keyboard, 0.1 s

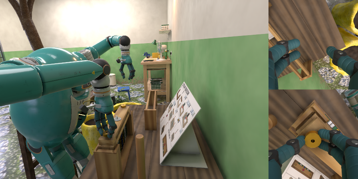R -120 308 516, 0 100 0, -65 0 76, 20, tips 0 -21 145, 12 16 146, -12 15 146. L -61 212 1057, 0 100 -1, -74 0 67, 46, tips 0 32 145, 12 -31 146, -12 -31 146. Base. Camera 504, -2 28 96, 100 6 0

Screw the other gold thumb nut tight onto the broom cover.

R> e7 x14
